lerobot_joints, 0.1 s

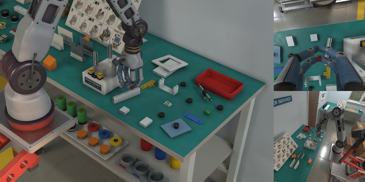R joints 21 23 128 -3 35 -102, 669 -148 102, -10 1 -99, 12 99 0, 0, tips 18 -7 145, 18 5 144, -18 13 146, -18 -13 146. Torso joints 355. Base. Camera -389 -1053 1100, 62 51 -59, 64 -76 2
{"j1.pos": 21.0, "j2.pos": 23.0, "j3.pos": 127.6, "j4.pos": -2.5, "j5.pos": 35.2, "j6.pos": -102.0, "grip.pos": 0, "thumb_x.pos": 18.4, "thumb_y.pos": -7.2, "thumb_z.pos": 144.9, "index_x.pos": 18.4, "index_y.pos": 5.1, "index_z.pos": 144.3, "middle_x.pos": -18.4, "middle_y.pos": 12.7, "middle_z.pos": 145.6, "ring_x.pos": -18.4, "ring_y.pos": -12.7, "ring_z.pos": 145.8, "t1.pos": 355.0, "forward.pos": 0.0, "left.pos": 0.0, "turn_left.pos": 0.0}

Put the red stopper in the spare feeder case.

{"j1.pos": 17.3, "j2.pos": 18.5, "j3.pos": 132.4, "j4.pos": -1.0, "j5.pos": 34.0, "j6.pos": -100.7, "grip.pos": 0, "thumb_x.pos": 18.4, "thumb_y.pos": -3.7, "thumb_z.pos": 143.5, "index_x.pos": 18.4, "index_y.pos": 0.1, "index_z.pos": 142.1, "middle_x.pos": -18.4, "middle_y.pos": 2.9, "middle_z.pos": 141.8, "ring_x.pos": -18.4, "ring_y.pos": -3.0, "ring_z.pos": 141.8, "t1.pos": 355.0, "forward.pos": 0.0, "left.pos": 0.2, "turn_left.pos": 0.0}
